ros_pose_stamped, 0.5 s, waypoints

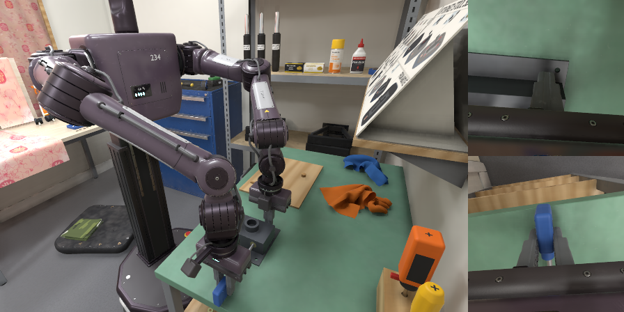R 602 -160 29, 0 0 -100, -98 -18 0, 17. L 562 70 34, 0 0 -100, 98 18 0, 0. Camera 873 -403 534, -61 66 -44, 74 67 -4
right_pose: {position: {x: 0.6024, y: -0.1602, z: 0.0288}, orientation: {x: -0.768, y: 0.641, z: -0.002, w: 0.001}}
right_gripper: {position: 0.0173}
left_pose: {position: {x: 0.5618, y: 0.0702, z: 0.0344}, orientation: {x: -0.639, y: -0.770, z: 0.001, w: 0.001}}
left_gripper: {position: 0.0000}

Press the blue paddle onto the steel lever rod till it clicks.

right_pose: {position: {x: 0.6008, y: -0.1490, z: 0.0278}, orientation: {x: -0.768, y: 0.641, z: -0.002, w: 0.001}}
right_gripper: {position: 0.0000}
left_pose: {position: {x: 0.5618, y: 0.0697, z: 0.0345}, orientation: {x: -0.638, y: -0.770, z: 0.001, w: 0.000}}
